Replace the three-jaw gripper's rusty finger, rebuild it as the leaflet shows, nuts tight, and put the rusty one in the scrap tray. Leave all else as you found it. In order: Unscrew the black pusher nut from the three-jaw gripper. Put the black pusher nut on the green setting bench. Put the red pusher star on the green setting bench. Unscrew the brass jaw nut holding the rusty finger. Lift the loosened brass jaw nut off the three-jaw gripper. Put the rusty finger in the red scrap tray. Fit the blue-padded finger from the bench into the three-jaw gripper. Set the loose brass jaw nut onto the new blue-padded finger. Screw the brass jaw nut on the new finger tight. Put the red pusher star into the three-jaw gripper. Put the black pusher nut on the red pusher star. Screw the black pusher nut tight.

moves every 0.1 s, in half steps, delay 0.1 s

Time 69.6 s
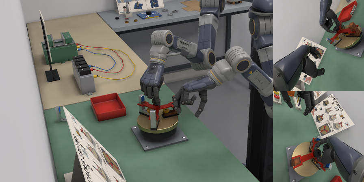C526 R507668567500600500454500411004t500533624i531560625m506544570r490541562l479541556e563657636 L532658525473594478595522476046t515484624i524423625m506423625r490460566l478461560e618671548

Rt499497500i502504500
Rt505493500i495507500
Rt514491500i487509500
Rt518492500i482507500
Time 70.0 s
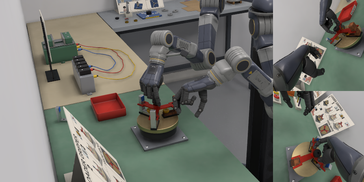C526 R506668567500600500454500411010t498530624i533565625m506544570r490541562l479541556e563657636 L532658525473594478595522476046t515484624i524423625m506423625r490460566l478461560e618671548

Rt514497500i486502500
Rt508505499i494495499
Rt503512498i500487498
Rt501515497i502485497
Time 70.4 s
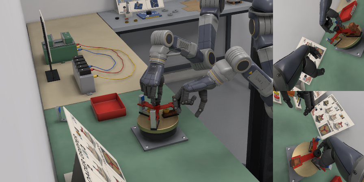C526 R506668567500600500454500411018t516525624i515571625m506544570r490541562l479541556e563657636 L532658525473594478595522476046t515484624i524423625m506423625r490460566l478461560e618671548

Rt497513497i502486497
hold
Rt496513497i504486497
Rt497514497i505486497
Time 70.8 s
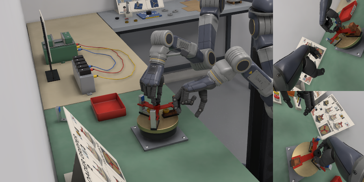C526 R507668567500600500454500411014t514527624i516568625m506544570r490541562l479541556e563657636 L532658525473594478595522476046t515484624i524423625m506423625r490460566l478461560e618671548

Rt496516497i505485496
Rt498517497i504485496
Rt499518497i503485496
Rt501518498i501485496
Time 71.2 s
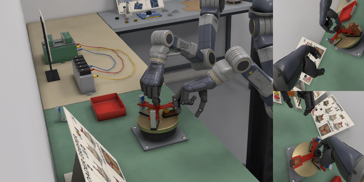C526 R507667567500600500454500411010t505529624i524565625m506544570r490541562l479541556e563657636 L532658525473594478595522476046t515484624i524423625m506423625r490460566l478461560e618671548

Ri499486496
Rt498502500i504499500
Rt496499500i505503500
Rt497497500
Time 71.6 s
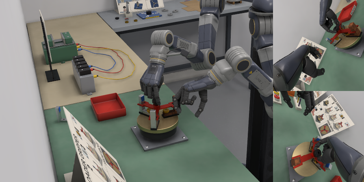C526 R507667567500600500454500411003t499534624i531560625m506544570r490541562l479541556e563657636 L532658525473594478595522476046t515484624i524423625m506423625r490460566l478461560e618671548

Rt502494500i498507500
Rt511491500i490509500
Rt517491500i483508500
Rt517494500i484505500
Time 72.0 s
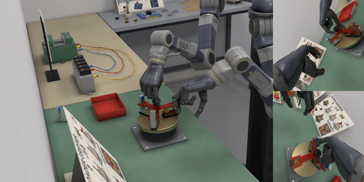C526 R506668567500600500454500411013t501528624i530568625m506544570r490541562l479541556e563657636 L532658525473594478595522476046t515484624i524423625m506423625r490460566l478461560e618671548

Rt511501499i491498500
Rt505510498i498490499
Rt501515497i501484497
Rt497514497i502486497
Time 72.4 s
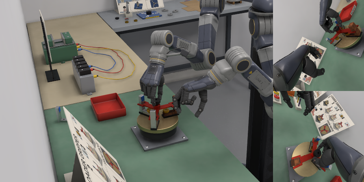C526 R506668567500600500454500411016t517526623i515569625m506544570r490541562l479541556e563657636 L532658525473594478595522476046t515484624i524423625m506423625r490460566l478461560e618671548

hold
Rt496513497i503486497
Rt497514497i505486496
Rt496515497i505486496
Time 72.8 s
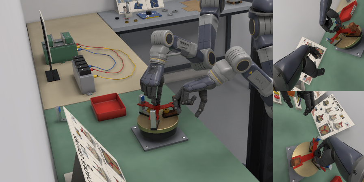C526 R507668567500600500454500411013t514527624i516568625m506544570r490541562l479541556e563657636 L532658525473594478595522476046t515484624i524423625m506423625r490460566l478461560e618671548

Rt497516497i505485496
Rt498517498i503485497
Rt500518498i502485497
Rt502518498i500485496
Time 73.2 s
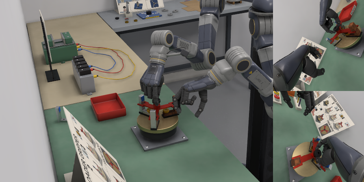C526 R507667567500600500454500411010t505530624i525564625m506544570r490541562l479541556e563657636 L532658525473594478595522476046t515484624i524423625m506423625r490460566l478461560e618671548

Rt497504500i504498500
Rt497500500i505501500
Rt496498500i504503500
Rt500496500i501505500
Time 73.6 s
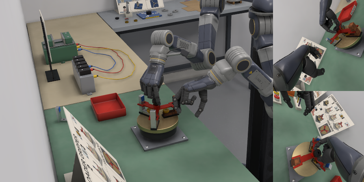C526 R507667567500600500454500411005t499533624i531561625m506544570r490541562l479541556e563657636 L532658525473594478595522476046t515484624i524423625m506423625r490460566l478461560e618671548

Rt507492500i494508500
Rt515491500i486509500
Rt518493500i483507500
Rt513499500i487501500
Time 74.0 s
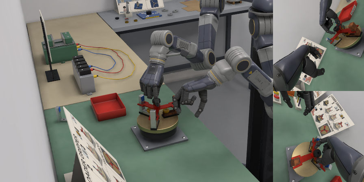C526 R506668567500600500454500411013t501528624i530568625m506544570r490541562l479541556e563657636 L532658525473594478595522476046t515484624i524423625m506423625r490460566l478461560e618671548

Rt507507499i495493499
Rt502514497i500486497
Rt501515497i502484497
Rt497513497
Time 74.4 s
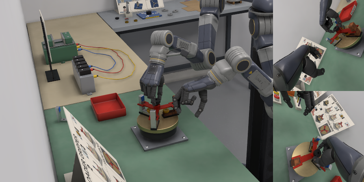C526 R506668567500600500454500411014t517527624i515568625m506544570r490541562l479541556e563657636 L532658525473594478595522476046t515484624i524423625m506423625r490460566l478461560e618671548

Ri503487497
Rt497513497
Rt498513496i504486496
Rt498514497
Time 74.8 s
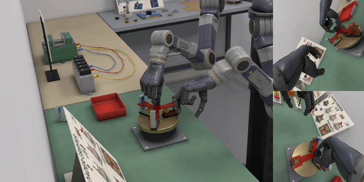C526 R507668567500600500454500411013t513528624i517568625m506544570r490541562l479541556e563657636 L532658525473594478595522476046t515484624i524423625m506423625r490460566l478461560e618671548

Ri503486496
Rt499515497i502486496
hold
Ri500487496
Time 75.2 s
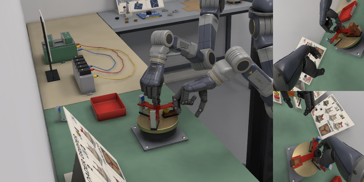C526 R507668567500600500454500411012t508528624i521566625m506544570r490541562l479541556e563657636 L532658525473594478595522476046t515484624i524423625m506423625r490460566l478461560e618671548

Rt500499500i502502500
Rt499496500i503505500
Rt500495500i502505500
Rt503496500i498504500
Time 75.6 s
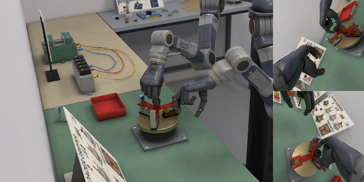C526 R507668567500600500454500411013t506528624i524567625m506544570r490541562l479541556e563657636 L532658525473594478595522476046t515484624i524423625m506423625r490460566l478461560e618671548

Rt507497500i493503500
Rt510498500i490502500
Rt508500500i492500500
Rt505505499i496495499
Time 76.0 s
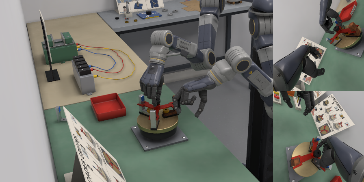C526 R506668567500600500454500411020t512523624i518572625m506544570r490541562l479541556e563657636 L532658525473594478595522476046t515484624i524423625m506423625r490460566l478461560e618671548

Rt502512498i500488498
Rt501516497i502484497
Rt497513497i502486497
hold
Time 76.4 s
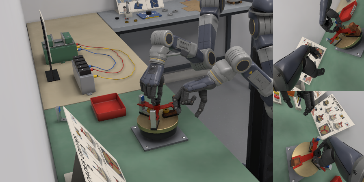C526 R506668567500600500454500411014t517527624i515568625m506544570r490541562l479541556e563657636 L532658525473594478595522476046t515484624i524423625m506423625r490460566l478461560e618671548

Rt498512497
Ri502487497
Rt500512497
Ri503487497
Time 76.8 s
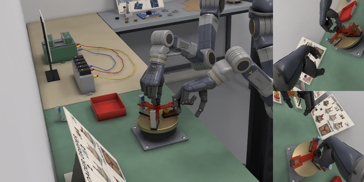C526 R507668567500600500454500411013t514527624i515568625m506544570r490541562l479541556e563657636 L532658525473594478595522476046t515484624i524423625m506423625r490460566l478461560e618671548

Rt499512497
hold
hold
Rt503512497i500489497
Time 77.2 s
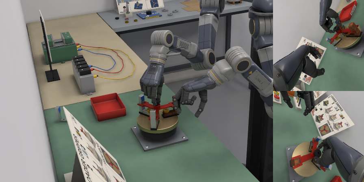C526 R507667567500600500454500411013t513527624i517567625m506544570r490541562l479541556e563657636 L532658525473594478595522476046t515484624i524423625m506423625r490460566l478461560e618671548

Rt503504499i499496499
Rt502496500i499504500
Rt501495500i500505500
hold
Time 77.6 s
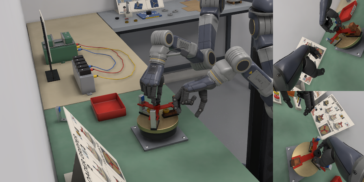C526 R507667567500600500454500411014t515527624i516568625m506544570r490541562l479541556e563657636 L532658525473594478595522476046t515484624i524423625m506423625r490460566l478461560e618671548

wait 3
Rm500500501
Ri499500500m500499504r500500502l500499502
Rl500498503
Rt500497500i499502500m500500503r500500502
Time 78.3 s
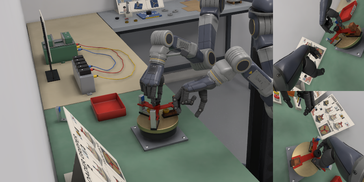C526 R506668567500600500454500411021t515522624i516573625m506544572r490541563l479540557e563657636 L532658525473594478595522476046t515484624i524423625m506423625r490460566l478461560e618671548

R501494502r500500502l500500502
R501492502498500501500t500503500i500497500r500499502
hold
R503498503
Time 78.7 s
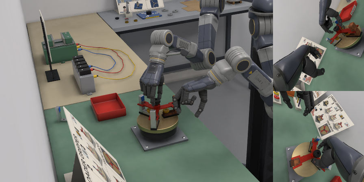C526 R506667567500600500454500411024t515520624i515574625m506544574r490541565l478539559e563657636 L532658525473594478595522476046t515484624i524423625m506423625r490460566l478461560e618671548

Rt500503500i500496500
Rt500503500
Ri500496500
Rt500498500i500501500
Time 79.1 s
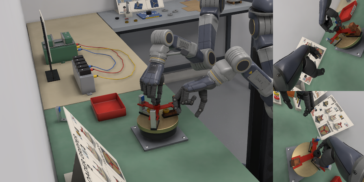C526 R507667567500600499454499411016t515526624i515569625m506544574r490540566l478539560e563657636 L532658525473594478595522476046t515484624i524423625m506423625r490460566l478461560e618671548

Rt500503499i500496499m500500499r500500499l501500499
Rt501507498i501492498m500500497r500500497l501500497
Rt501508499
Rm500500497r500500497l501500497
Rt500507499m500500497r500500497l501500498
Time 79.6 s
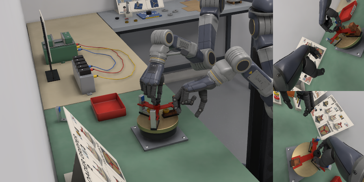C526 R507667567500600499454499411014t515526624i516567625m506544572r490540564l479539557e563657636 L532658525473594478595522476046t515484624i524423625m506423625r490460566l478461560e618671548

Rm500500497r500500497l500500498
R501496502i500493499m500500497r500500497l500500498
hold
R501496504m500500497r500501497l500501498
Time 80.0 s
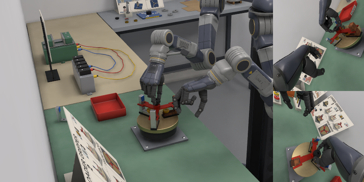C526 R507667566500600499454499411014t515526624i515568625m506544568r490540560l479539555e563657636 L532658525473594478595522476046t515484624i524423625m506423625r490460566l478461560e618671548

R501494504
R501494502t500508498i501492498m500500497l500501498
R501494502m500500497r499501498l500501498
R503490503
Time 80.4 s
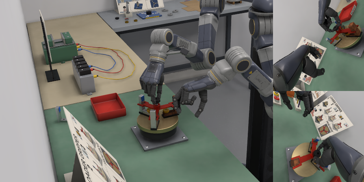C526 R506666566500600499454499411014t515526624i515567625m506544565r491541558l479541553e562657636 L532658525473594478595522476046t515484624i524423625m506423625r490460566l478461560e618671548

R503486503
R503486503m500501499r500502499l500501499
R501488502
R501490502
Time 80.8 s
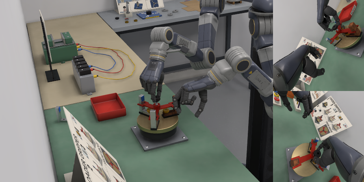C526 R507664567500600499454499411014t515526624i515567625m506544563r490542556l478542551e562656635 L532658525473594478595522476046t515484624i524423625m506423625r490460566l478461560e618671548

hold
hold
hold
R501486504
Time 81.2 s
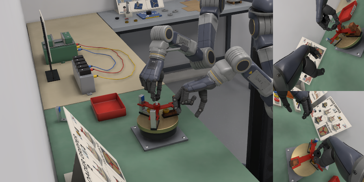C526 R506663566500600499454499411015t515526624i515567625m506545562r490543556l478542551e562655635 L532658525473594478595522476046t515484624i524423625m506423625r490460566l478461560e618671548

R502474506
R501476516
R502488529 L499498504
R502506548 L491496519499504502500
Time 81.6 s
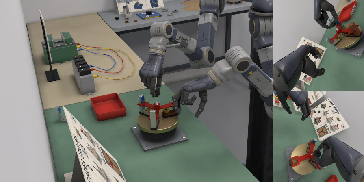C526 R506659568500600499454499411015t515526624i515567625m506545562r490543556l478542551e561654634 L532658525473594478595522476046t515484624i524423625m506423625r490460566l478461560e618671548

R503524564 L481494539498510507500
R502542577 L469492562498520507500
R502552581 L457490578497526505500e481494491
R502558581 L449490587499530498500
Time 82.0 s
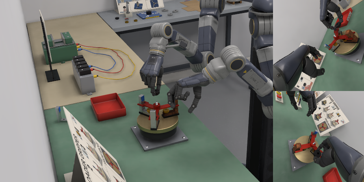C526 R507664580500600499454499411015t515526624i515567625m506545562r490543556l478542551e563662641 L527658532468592480592525468046t515484624i524423625m506423625r490460566l478461560e616671549

R503560579 L449494587501532489500
R504564576 L452496582502530480500
R504568574 L455498572505526475500
R502570568 L457504565508524472500
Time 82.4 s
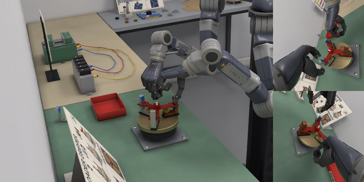C526 R507679599500600499454499411015t515526624i515567625m506545562r490543556l478542551e568673654 L515656553473596488583517446046t515484624i524423625m506423625r490460566l478461560e606665541

R502568560 L462510560510520472500
R503562545 L468518552508518472500
R502552529 L475526541508514477500e453472496
R502542514 L486530523506510484500
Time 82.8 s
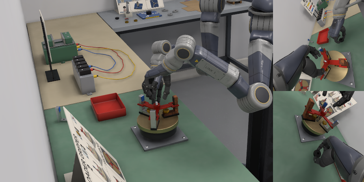C526 R507694610500600499454499411015t515526624i515567625m506545562r490543556l478542551e574680668 L508660565493600497576503435046t515484624i524423625m506423625r490460566l478461560e591656536

R502534506 L496530507503504491500
R502530501 L501532504503502495500
R502524501t500506499i501494499 L501534502
R502514501t500502500i500498500 L501532502
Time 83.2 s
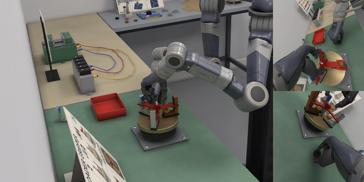C526 R507700611500600499454499411015t515526624i515567625m506545562r490543556l478542551e576681672 L507666567500600500574500433046t515484624i524423625m506423625r490460566l478461560e588655537

Rt500499500i500501500 L502528501
Rt500498500i500502500 L502518501
Rt500497500i500503500
Rt500496500i500504500
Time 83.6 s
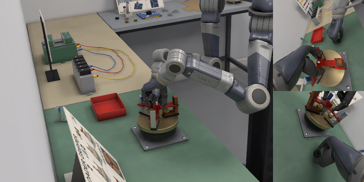C526 R508702611500600499454499411018t514524624i515569625m506545562r490543556l478542551e577682673 L506672567500600500574500433046t515484624i524423625m506423625r490460566l478461560e590658539

Rt500494500i500506500m500499505r500498504l500498503 Lt500495500i500504500m501504500
Rm500499506l500499503 Li500505500m501505500
Rm500501507r500498507l501498506 Lt500495500i500505500m500505500
Rm500500506l501499503 Lt500496500i500505500m500505500
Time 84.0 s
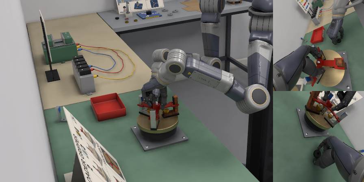C526 R507702611500600499454499411026t514519624i515575625m506544567r490541559l478541553e577682673 L506672567500600500574500433038t515480624i524427625m507427625r490460566l478461560e590658539

Ri500501500m500500505r500500504l501498503 Lt500496500i500505500m500505500
Rm500499504r500500502l501499503 Lt500496500i500505500m500505500
Rt500499500r500500502 Lt500496500i500505500m500505500
Rr500500502l500500502 Lt500496500i500505500m500505500
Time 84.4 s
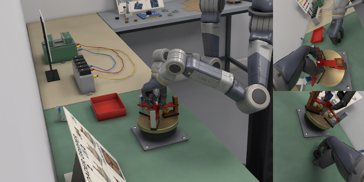C526 R507702611500600499454499411027t514518624i515576625m506544574r490541564l479539558e577682673 L506672567500600500574500433028t515475624i524432625m506433625r490460566l478461560e590658539

Lt500495500i500505500m500505500
Rt501500500 Lt499500500i500505500m500500499
Rt501500500 Lt500497499i500501499m500502499
Lt501492498i499502499m500503499r500500498l500500499
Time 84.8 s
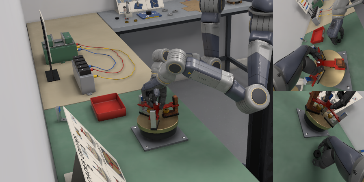C526 R507702611500600499454499411027t515518624i515576625m506543574r490541566l479539559e577682673 L506672567500600500574500433024t515474625i524436626m507435625r490460566l478461560e590658539

Lt501487497i499504499m500506499r500500497l501500497
Lt501489497i499504499m500505498
Li499505499m499506498r500500497l501499497
Lt501490498r500500497l501500498
Ll500500498
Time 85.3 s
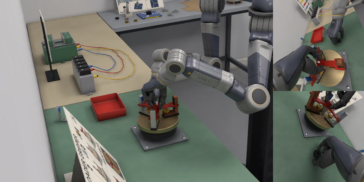C526 R508702611500600499454499411027t515518624i515576625m506543574r490541566l479539559e577682673 L507672567500600500574500433021t515472624i524436625m507436625r490460563l479460557e590658539

Lr500500497l500500498
hold
R501496502t500504500i500495500 L501498502r500499497l500499498
R501482502t500503500i501496500
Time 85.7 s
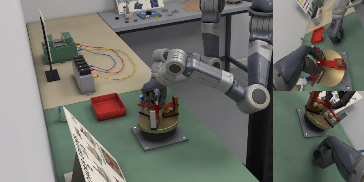C526 R508702611500600499454499411027t515518624i515576625m506543574r490541566l479539559e577682673 L507672567500600500574500432021t515473624i524436625m506436625r490460559l479460554e590658539

R501468502t500508499i501492499m500500497r500500498l500501498 L501494502t500492498i500504499m500504499l500499498
R502464501498498501500t500499500i500499500m500500501r500499500l500500501 L501492502r499499499
R502464501497494503500t500503500i500495500m499500500l501500500e497494482 L502488501l500499499
R503464497492488507500t500499501i500501501m500500502r500500501l500500501 L503476503i499504499r500499499
